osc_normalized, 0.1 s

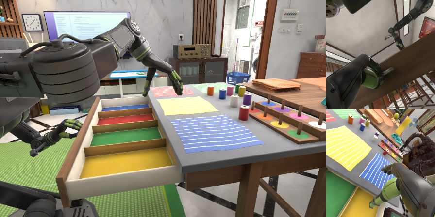R 559 -49 875, 0 0 -100, 100 0 0, 96, tips 15 -12 123, 21 106 124, 4 106 125, -13 107 122, -28 104 102. L 220 164 665, 97 -16 -18, -17 4 -98, 0, tips 16 -36 123, 20 -48 125, 6 -45 122, -12 -48 122, -28 -50 109. Base. Camera 433 -675 1041, 19 92 -33, 98 -21 -2

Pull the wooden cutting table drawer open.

[0.000, 0.000, 0.000, 0.000, 0.000, 0.000, -1.00, 0.000, 0.000, 0.000, 0.000, 0.000, 0.000, 0.000, 0.000, 0.000, 0.000, 0.000, 0.000, 0.000, 0.000, 0.000, 0.000, 0.000, 0.000, 0.000, 0.000, 0.000, 0.82, 0.002, 0.043, 0.002, 0.003, -0.040, -0.007, 0.009, -0.051, 0.007, 0.000, -0.059, 0.006, -0.007, -0.072, -0.001, 0.000, 0.000, 0.000]
